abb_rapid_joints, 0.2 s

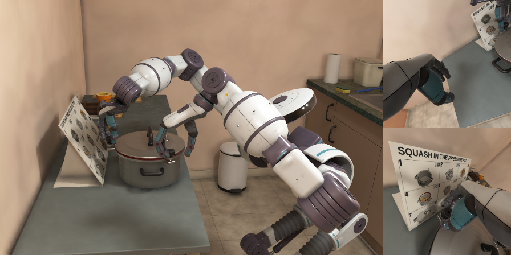R joints 6 145 46 93 98 -99 114, 805 -319 177, 0 0 -100, 23 -97 0, 40, tips 21 28 153, 34 89 155, 9 89 154. L joints 155 45 -68 108 89 -97 49, 699 120 279, 0 0 -100, -97 26 0, 47, tips 22 -24 153, 34 -91 155, 9 -91 154. Torso joints 157. Base. Camera 1144 1121 762, -41 -84 -34, -90 43 4
T_ROB_R: MoveAbsJ [6.1,144.9,46.0,93.0,97.6,-99.2,114.2], vmax, fine, tool0;
T_ROB_R: g_MoveTo 40.5;
T_ROB_R: Set_thumb [20.9,27.9,153.1];
T_ROB_R: Set_index [33.8,88.8,154.6];
T_ROB_R: Set_middle [9.1,88.7,154.2];
T_ROB_L: MoveAbsJ [155.4,44.7,-67.7,108.0,88.9,-97.1,49.3], vmax, fine, tool0;
T_ROB_L: g_MoveTo 46.5;
T_ROB_L: Set_thumb [21.8,-24.5,153.2];
T_ROB_L: Set_index [33.6,-91.4,154.6];
T_ROB_L: Set_middle [9.2,-91.4,154.1];
Set_torso [156.7];
Set_base [0.0,0.0,0.0];

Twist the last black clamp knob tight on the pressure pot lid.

T_ROB_R: MoveAbsJ [7.7,137.6,48.8,99.7,90.3,-89.0,95.1], vmax, fine, tool0;
T_ROB_R: g_MoveTo 39.5;
T_ROB_R: Set_thumb [21.1,28.0,153.1];
T_ROB_R: Set_index [33.8,88.5,154.7];
T_ROB_R: Set_middle [9.1,87.8,154.1];
T_ROB_L: MoveAbsJ [155.5,44.7,-67.7,107.9,88.9,-97.1,49.3], vmax, fine, tool0;
T_ROB_L: g_MoveTo 46.9;
T_ROB_L: Set_thumb [21.4,-24.3,153.2];
T_ROB_L: Set_index [34.3,-91.7,154.6];
T_ROB_L: Set_middle [8.7,-92.1,154.0];
Set_base [0.2,0.0,0.0];
